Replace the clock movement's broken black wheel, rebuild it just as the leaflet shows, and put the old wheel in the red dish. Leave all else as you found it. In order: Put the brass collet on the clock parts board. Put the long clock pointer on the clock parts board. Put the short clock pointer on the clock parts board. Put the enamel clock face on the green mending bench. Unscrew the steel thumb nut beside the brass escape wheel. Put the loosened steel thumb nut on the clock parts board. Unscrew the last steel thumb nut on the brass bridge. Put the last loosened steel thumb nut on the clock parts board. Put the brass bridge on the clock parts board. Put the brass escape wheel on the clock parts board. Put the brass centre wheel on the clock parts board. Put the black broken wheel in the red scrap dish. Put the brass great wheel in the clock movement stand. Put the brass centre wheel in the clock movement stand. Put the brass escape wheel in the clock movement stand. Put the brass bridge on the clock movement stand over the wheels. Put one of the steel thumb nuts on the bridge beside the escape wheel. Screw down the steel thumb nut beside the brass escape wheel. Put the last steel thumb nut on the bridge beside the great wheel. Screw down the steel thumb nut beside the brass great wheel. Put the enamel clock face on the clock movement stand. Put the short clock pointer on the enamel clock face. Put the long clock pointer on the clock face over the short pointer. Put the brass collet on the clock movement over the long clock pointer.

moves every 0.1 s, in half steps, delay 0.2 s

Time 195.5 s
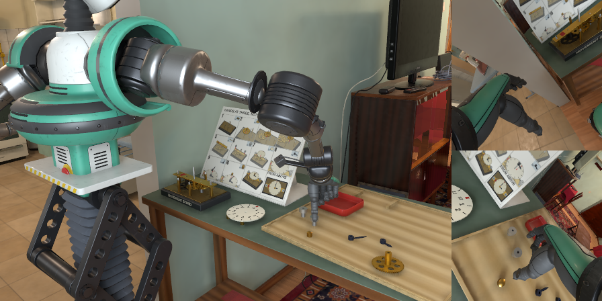C517 R560626518501600502535498594063t515494624i518602625m505544586r490540566l479539560e527533427 L388612595500600500432500427096t515512623i521394624m504394625r487393622l472396602e322557510

Rt500499500
hold
R493498505t500511502i500488502
R477494517500504500500t500513502i500482499
R457490531500506500500t500512501i500483495
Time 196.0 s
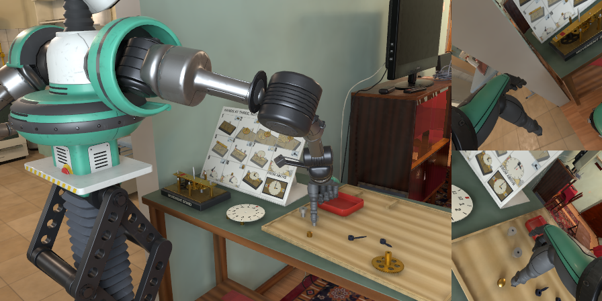C517 R560626518501600502535498594071t515488623i515605623m506543575r490540566l479539560e527533427 L388612595500600500432500427096t515512623i521394624m504394625r487393622l472396602e322557510

R435486546500508500500t500509497i500487486
R422482557501510498500t500509491i501489485
R418482559501512498500t500512484i500497492
R418482559501512498500t500510485i500497496
R418482559501512498500t499503497e504528541
